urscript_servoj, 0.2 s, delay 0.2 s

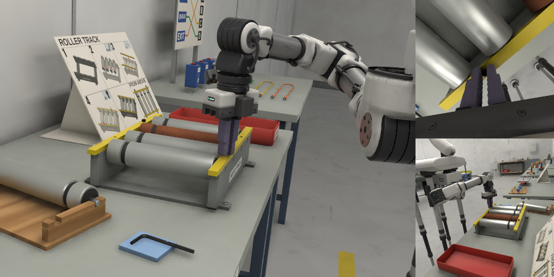R joints 76 100 -68 136 -68 97 -85, 546 -30 101, 1 -1 -100, -51 -86 0, 9. Torso joints 530. Base. Camera 353 880 377, 24 -93 -27, -96 -27 9
servoj([1.3195, 1.7457, -1.1947, 2.3765, -1.1861, 1.7012, -1.4910])
rq_move(235)
set_torso([0.530])
set_base([0.000, 0.000, 0.0000])

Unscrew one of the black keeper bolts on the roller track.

servoj([1.3131, 1.7277, -1.1862, 2.3813, -1.1892, 1.7162, -2.3946])
rq_move(255)
